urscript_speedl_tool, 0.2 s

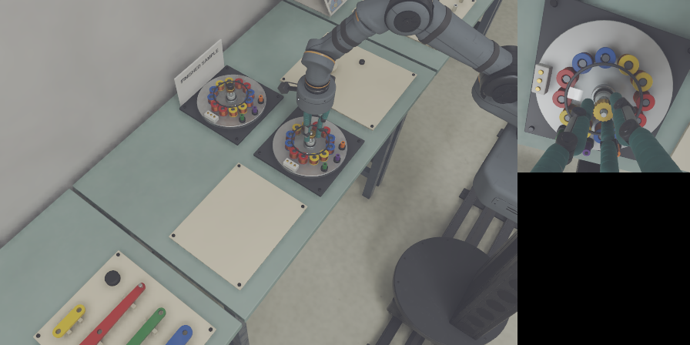R 130 1104 854, 0 100 0, -38 0 92, 26. Base. Camera 2035, -2 84 55, 100 2 0

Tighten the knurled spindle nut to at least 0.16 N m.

speedl(in_tool([0.000, 0.000, 0.000, -0.01, 0.01, 1.66]), a=5)
rq_move(222)
set_base([0.000, 0.000, 0.00])
